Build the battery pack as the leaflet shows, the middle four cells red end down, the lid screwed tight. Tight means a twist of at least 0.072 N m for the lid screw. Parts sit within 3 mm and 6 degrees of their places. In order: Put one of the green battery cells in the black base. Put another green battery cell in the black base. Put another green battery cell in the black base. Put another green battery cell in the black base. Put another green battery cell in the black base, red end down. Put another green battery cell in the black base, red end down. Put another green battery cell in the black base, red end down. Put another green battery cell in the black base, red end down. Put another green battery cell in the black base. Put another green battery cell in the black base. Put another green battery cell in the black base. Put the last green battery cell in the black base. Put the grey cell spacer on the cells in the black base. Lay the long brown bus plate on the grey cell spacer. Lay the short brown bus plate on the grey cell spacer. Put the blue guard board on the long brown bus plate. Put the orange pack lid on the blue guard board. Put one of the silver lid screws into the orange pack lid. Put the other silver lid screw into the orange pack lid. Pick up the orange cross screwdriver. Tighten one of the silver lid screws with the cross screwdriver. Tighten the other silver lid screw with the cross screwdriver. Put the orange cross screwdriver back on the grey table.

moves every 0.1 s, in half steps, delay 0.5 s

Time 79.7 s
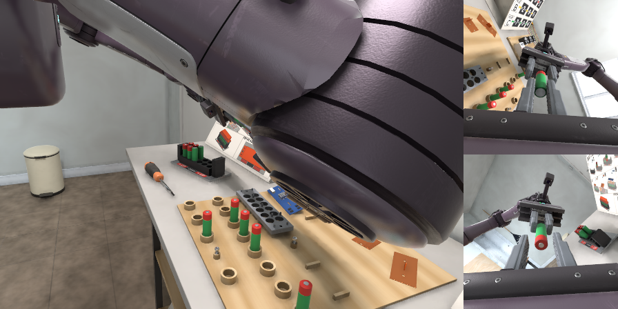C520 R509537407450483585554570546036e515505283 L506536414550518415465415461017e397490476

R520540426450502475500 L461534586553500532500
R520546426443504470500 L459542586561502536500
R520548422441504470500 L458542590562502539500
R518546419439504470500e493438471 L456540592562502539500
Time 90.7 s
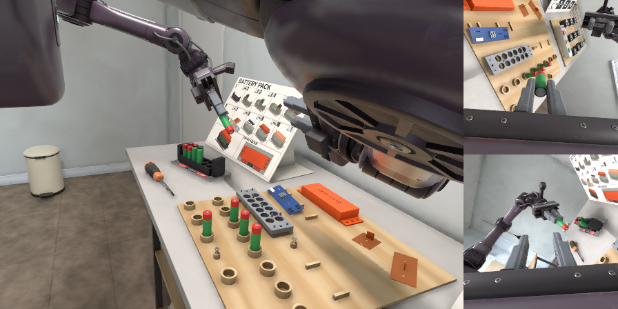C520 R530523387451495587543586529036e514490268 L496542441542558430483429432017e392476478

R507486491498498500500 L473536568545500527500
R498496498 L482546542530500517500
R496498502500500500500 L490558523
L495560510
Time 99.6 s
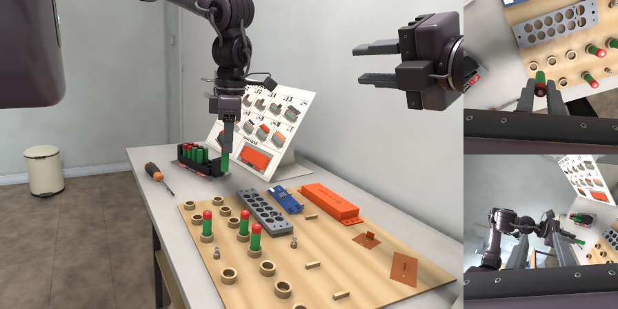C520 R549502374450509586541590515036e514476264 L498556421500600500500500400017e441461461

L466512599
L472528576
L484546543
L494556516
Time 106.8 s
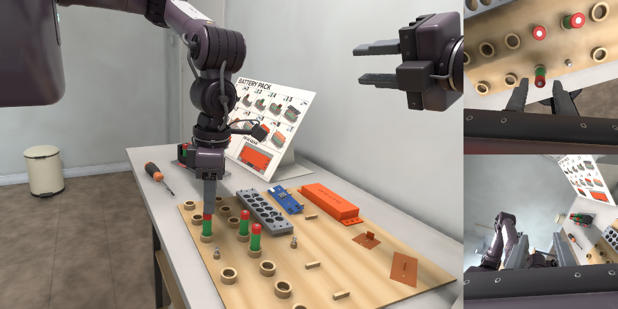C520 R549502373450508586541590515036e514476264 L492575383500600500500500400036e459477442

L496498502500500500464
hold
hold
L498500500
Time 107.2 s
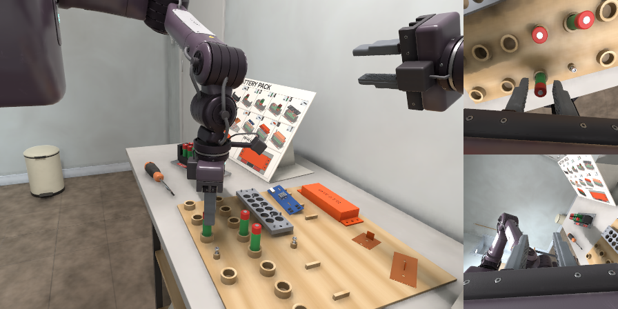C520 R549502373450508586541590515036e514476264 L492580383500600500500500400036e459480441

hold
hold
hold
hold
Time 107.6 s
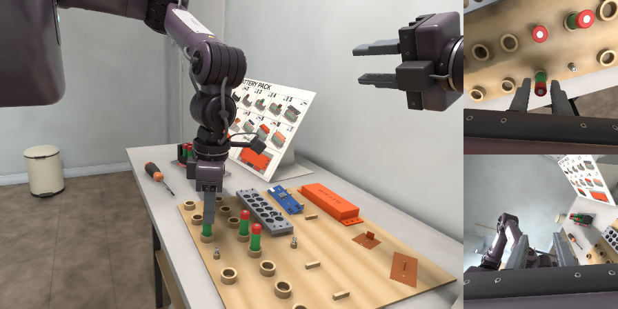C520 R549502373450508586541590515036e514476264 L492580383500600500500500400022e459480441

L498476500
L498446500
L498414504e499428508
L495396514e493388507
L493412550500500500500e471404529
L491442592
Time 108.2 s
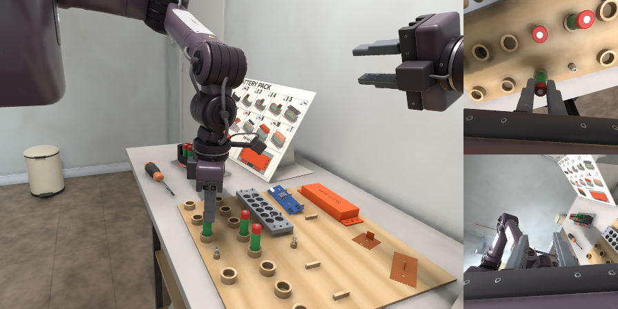C520 R549502373450508586541590515036e514476264 L492580383499600500500500400017e459480441

L488474617
L489492630
L489498630
L489498626
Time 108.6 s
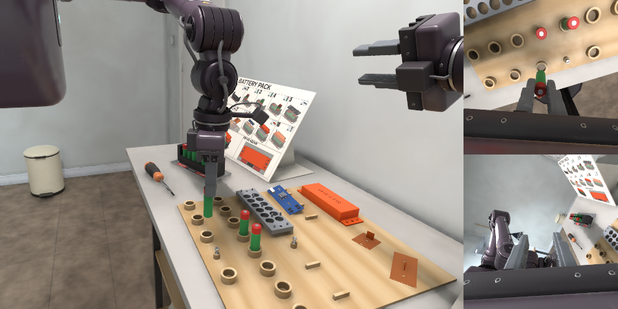C520 R549502373450508586541590515036e514476264 L492563384500600500500500400017e458465443

L489498626e438492538
L489498626e443490530
L489498626e447506529
L489500630
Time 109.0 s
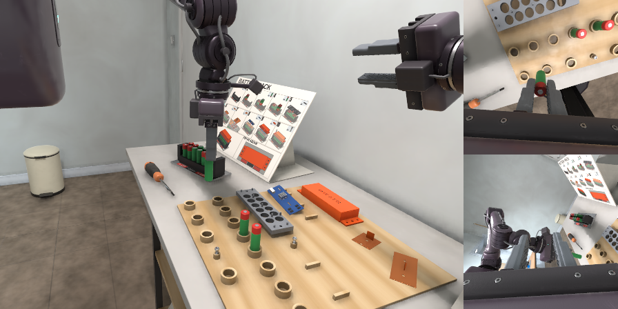C520 R549502374450508586541590515036e514476264 L490555408500600500500500400017e444457458

L487502629
L489500624
L489512603
L492526580
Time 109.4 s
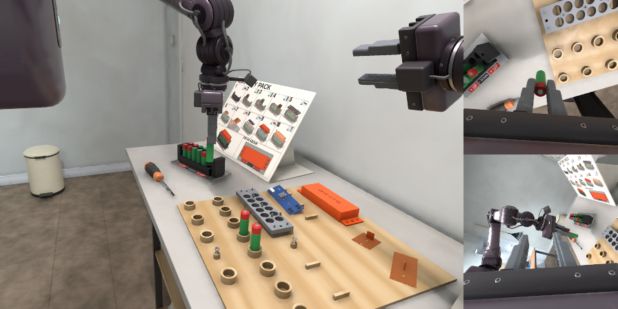C520 R549502373450508586541590515036e514477263 L489555436500600500500500400017e429456468

L495544546
L498554518
L498556504
L498546500
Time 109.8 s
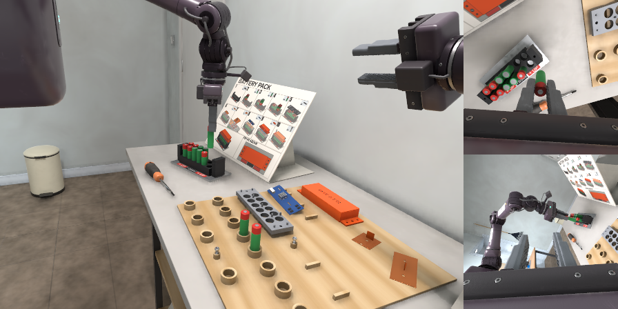C520 R549502374450508586541590515036e514476264 L488556464500600499500499400017e419457472

L496526498
hold
hold
hold
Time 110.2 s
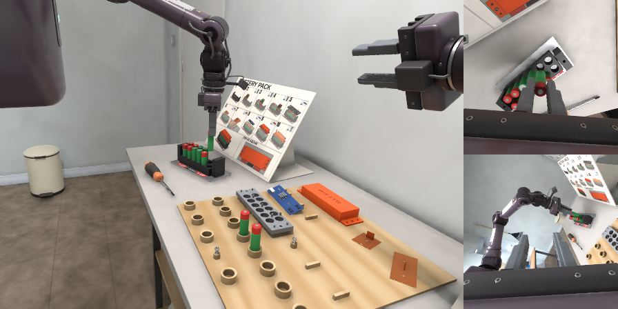C520 R549502374450509586541590515036e514476264 L487565476499600500500500400017e420462473

hold
L498504500
L498508500
L498510500
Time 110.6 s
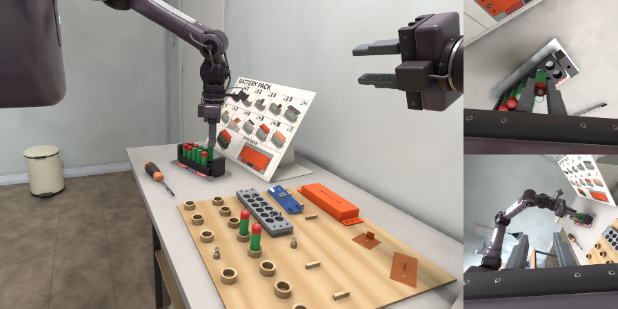C520 R549502373450508586541590515036e514476264 L487572476500600500500500400017e421465473

L498508500
L496510500
L496510500
L498510500e510502497
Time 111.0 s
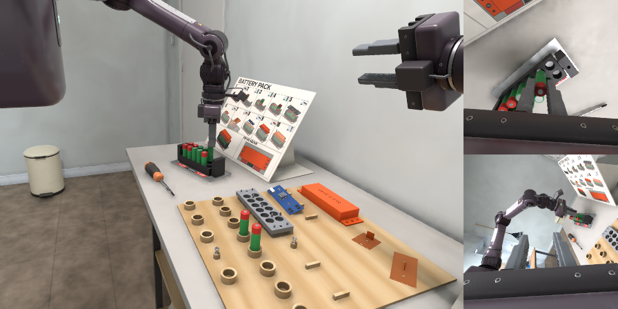C520 R549502373450508586541590515036e514476264 L487572476500600500500500400017e421466473

L498510500e510502497
L498508500e513504495
L498510500
L498510500
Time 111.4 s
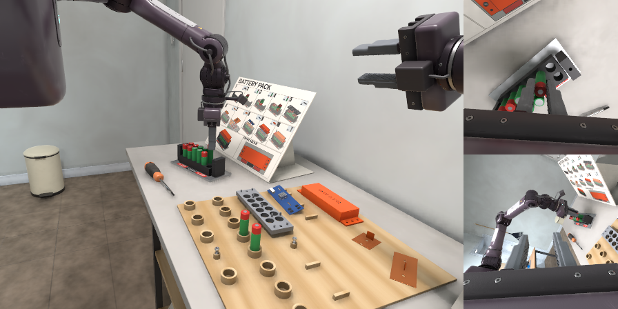C520 R549502373450508586541590515036e514476264 L487575476500600500500500400017e422467473

L496510500
L496508500
hold
L498502500
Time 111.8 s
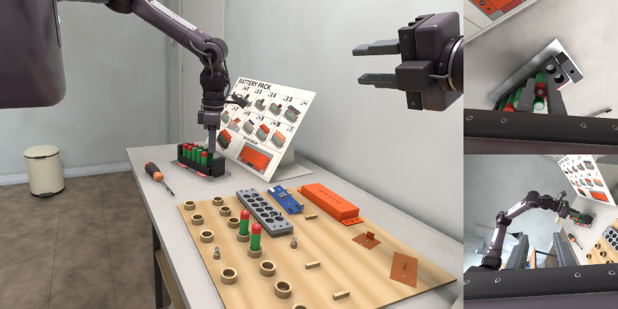C520 R549502373450508586541590515036e514476264 L487577476500600500500500400017e423467472

hold
hold
L498502500500500498510
L498502500500500498506
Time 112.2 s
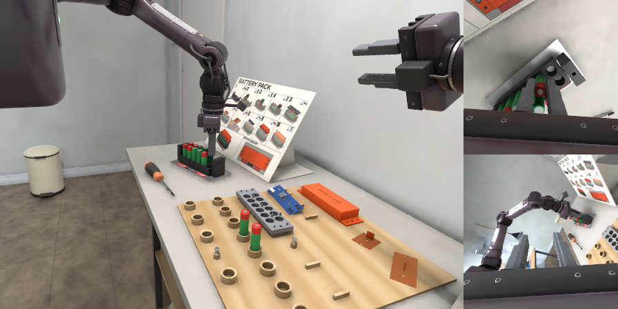C520 R549502373450508586541590515036e514476264 L487579476500600500500500400017e424469472

hold
hold
hold
hold
L496496498
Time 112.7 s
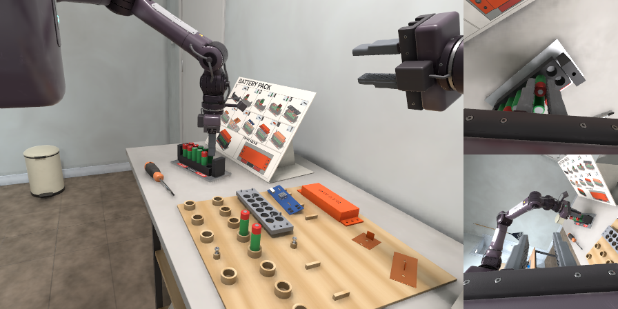C520 R549502373450508586541590515036e514476264 L487579476500600500500500400017e424469472

L496480500
L498460498500500500513
L507458469
L517466429
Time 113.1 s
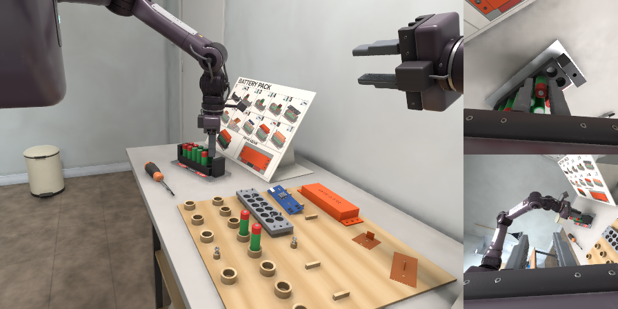C520 R549502374450508586541590515036e514476264 L487580476500600500500500400023e424469472

L524480404
L530492388
L528500384
L530500384e562502466
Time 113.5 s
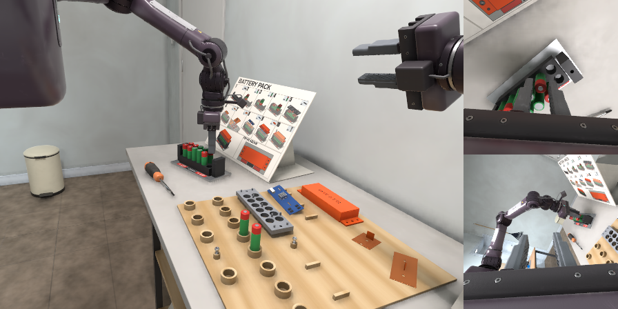C520 R549502373450508586541590515036e514476264 L487576476500600500500500400023e422467473

L528500384
L528498384
L528498384
L528500386
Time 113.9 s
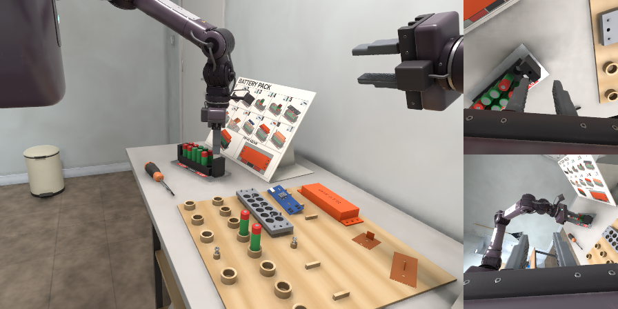C520 R549502373450508586541590515036e514476264 L492571456500600500500500400036e428465470

L530500386
L530500386
L530498388
L525498396
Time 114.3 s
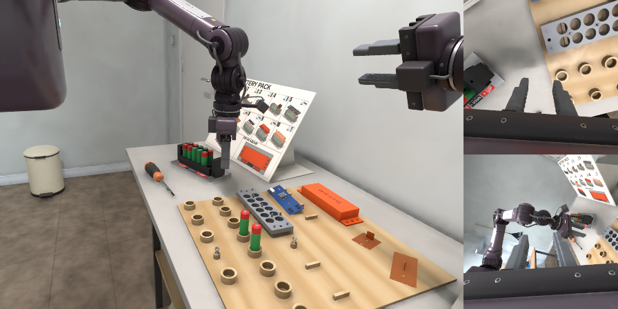C520 R549502373450508586541590515036e513477263 L499571430500600500500500400036e441467462

L519498417
L512500443
L505498470
hold
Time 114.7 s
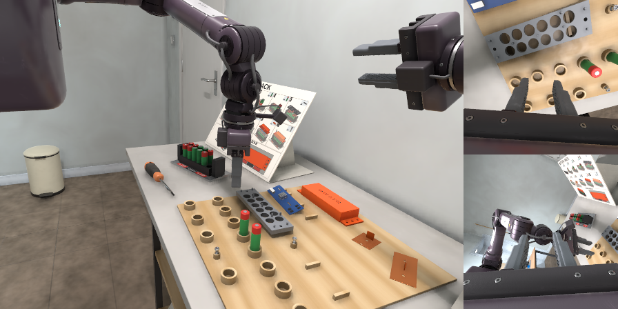C520 R549502373450508586541590515036e513477263 L505571405500600500500500400036e454470448

L498498502
hold
hold
hold
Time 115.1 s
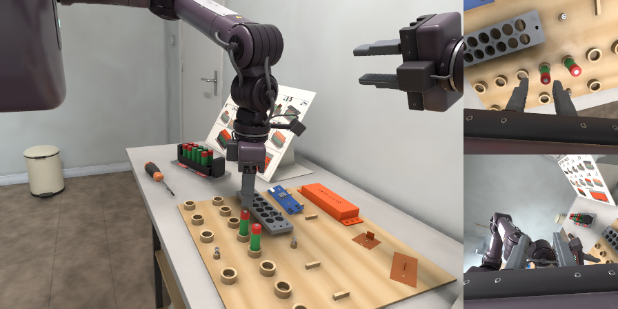C520 R549502373450508586541590515036e514477263 L510571386500600500500500400036e463473435

L498514500
L498528502
L496532502
L496528502e505512488
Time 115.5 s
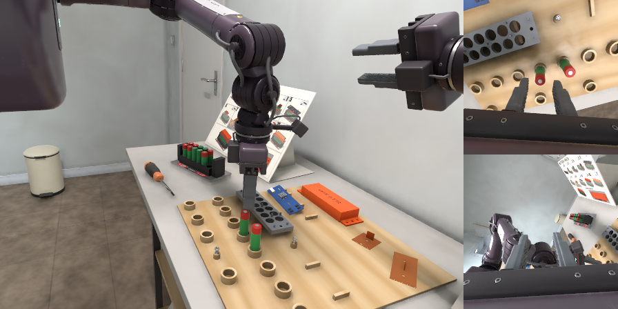C520 R549502374450508586541590515036e514477264 L510571385500600500501500400036e463473434

L498516502
R496498500
hold
L496498500500500500464
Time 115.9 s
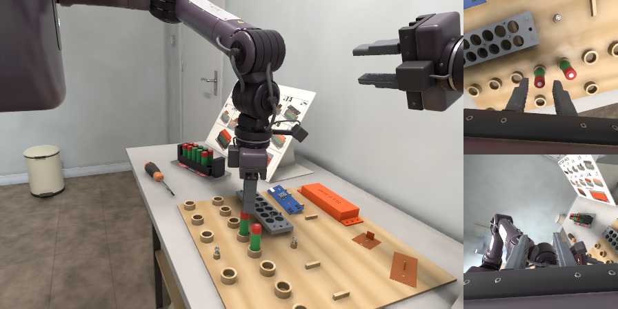C520 R549502373450508586541590515036e514477263 L511574385500600500500500400036e463475433

hold
hold
hold
hold
hold
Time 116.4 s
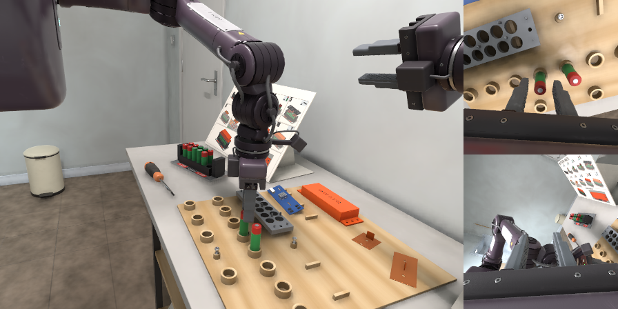C520 R549502373450508586541590515036e514477263 L511578385500600500500500400036e464476432

hold
hold
hold
hold
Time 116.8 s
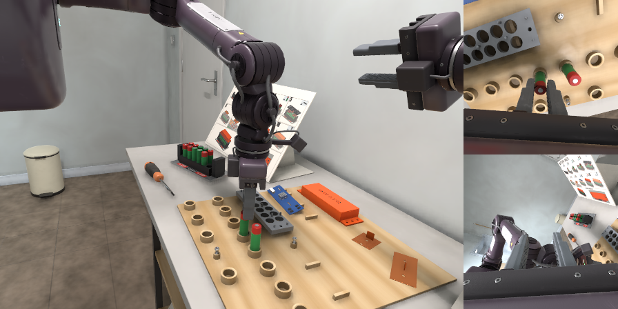C520 R549502373450508586541590515036e514477263 L511578385500600500500500400017e464476432

L496498504
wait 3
L496476502
L496450502
L496418502
L493400507e493430507
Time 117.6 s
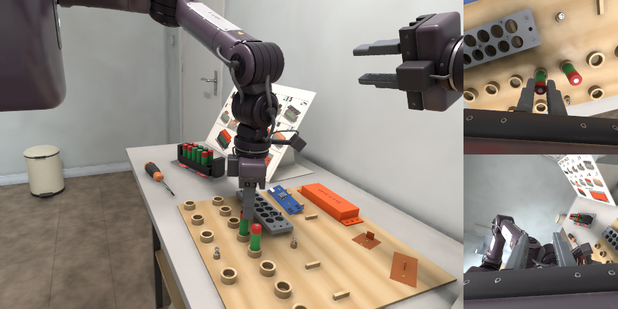C520 R549502373450508586541590515036e514477263 L511578385500600500500500400017e464476433

L484412541e477426532
L474438578e460448556
L465468603e449472569
L462488617
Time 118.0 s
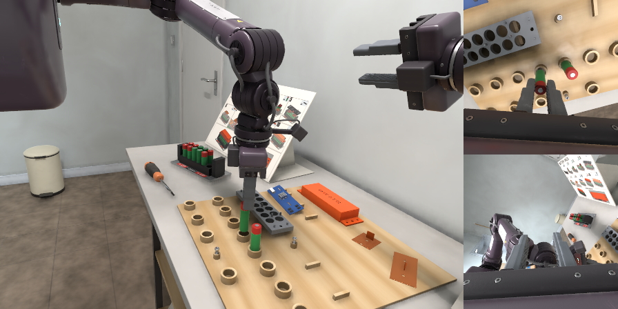C520 R549502373450508586541590515036e514477263 L510571385500600500501500400017e463473434

L462498619
L462500615
L462500615
L462498615
